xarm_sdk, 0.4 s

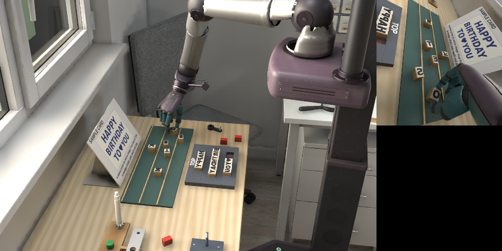R 524 -152 29, 0 0 -100, 38 93 0, 18, tips 15 24 124, 15 70 125, 7 43 74, -10 40 66, -21 39 59. Base. Camera 11 1352 986, 25 -82 -51, -96 -29 0
arm.set_servo_cartesian([524.3, -151.8, 28.9, 179.8, -0.1, 157.7])
arm.set_gripper_position(156)
arm.move_thumb(15.0, 24.1, 124.1)
arm.move_index(15.2, 70.2, 125.5)
arm.move_middle(6.6, 43.3, 73.7)
arm.move_ring(-9.8, 40.2, 65.7)
arm.move_little(-21.1, 39.1, 59.2)
base.move(0.0, 0.0, 0.0)

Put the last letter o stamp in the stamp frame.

arm.set_servo_cartesian([524.1, -151.7, 26.5, 179.8, -0.1, 157.7])
arm.set_gripper_position(126)
arm.move_thumb(15.0, 28.1, 124.1)
arm.move_index(15.2, 65.2, 125.5)
arm.move_middle(6.5, 43.5, 73.1)
arm.move_ring(-9.9, 40.1, 65.6)
arm.move_little(-21.6, 39.2, 58.9)
base.move(-0.1, 0.2, 0.0)
